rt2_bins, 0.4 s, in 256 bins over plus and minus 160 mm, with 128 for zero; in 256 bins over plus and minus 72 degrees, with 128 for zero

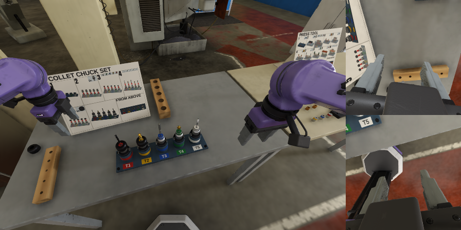R 356 -248 1104, 1 0 -100, 19 -98 0, 59. L 439 383 1066, 0 0 -100, -100 -4 0, 66. Base. Head 0 49. Camera 128 0 1471, 66 0 -75, 0 -100 0

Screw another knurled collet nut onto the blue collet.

0 128 128 128 128 128 128 94 127 165 121 128 128 154 75 128 128 128 128 128
